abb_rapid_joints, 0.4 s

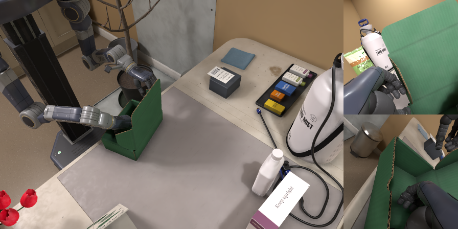R joints -8 34 -19 69 39 -74 -63, 521 47 768, 17 0 -99, 10 100 1, 47, tips 15 15 124, 21 77 125, 4 78 125, -13 78 121, -27 80 109. L joints 35 0 -34 117 -2 -52 20, 521 198 892, 50 -16 -85, -85 -28 -45, 24, tips 15 -27 125, 21 -66 125, 4 -66 125, -13 -67 122, -27 -70 110. Torso joints 535. Base. Camera 1181 -283 1719, -47 44 -76, 73 68 -6
T_ROB_R: MoveAbsJ [-7.8,33.6,-18.6,69.2,38.7,-74.4,-63.2], vmax, fine, tool0;
T_ROB_R: g_MoveTo 47.0;
T_ROB_R: Set_thumb [14.9,15.5,124.3];
T_ROB_R: Set_index [21.1,77.3,125.2];
T_ROB_R: Set_middle [3.8,77.6,125.1];
T_ROB_R: Set_ring [-12.5,78.0,121.5];
T_ROB_R: Set_little [-27.5,80.0,109.0];
T_ROB_L: MoveAbsJ [34.6,0.4,-33.9,117.4,-1.9,-51.7,19.6], vmax, fine, tool0;
T_ROB_L: g_MoveTo 24.0;
T_ROB_L: Set_thumb [14.6,-27.3,124.6];
T_ROB_L: Set_index [21.5,-66.3,125.1];
T_ROB_L: Set_middle [4.2,-66.3,125.3];
T_ROB_L: Set_ring [-12.6,-67.3,122.0];
T_ROB_L: Set_little [-27.1,-69.5,109.6];
Set_torso [535.1];
Set_base [0.0,0.0,0.0];

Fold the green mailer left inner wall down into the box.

T_ROB_R: MoveAbsJ [-8.2,33.4,-19.1,67.6,37.7,-74.1,-63.5], vmax, fine, tool0;
T_ROB_R: g_MoveTo 51.6;
T_ROB_R: Set_thumb [14.7,13.7,124.6];
T_ROB_R: Set_index [23.0,82.2,126.3];
T_ROB_R: Set_ring [-12.6,77.9,121.5];
T_ROB_R: Set_little [-27.5,79.8,109.0];
T_ROB_L: MoveAbsJ [37.5,-3.0,-30.2,119.6,5.3,-51.3,10.7], vmax, fine, tool0;
T_ROB_L: g_MoveTo 23.8;
T_ROB_L: Set_thumb [14.8,-27.4,124.6];
T_ROB_L: Set_index [22.1,-66.6,125.2];
T_ROB_L: Set_ring [-12.6,-67.9,122.0];
T_ROB_L: Set_little [-27.1,-69.6,109.6];
Set_base [-0.1,0.1,0.0];
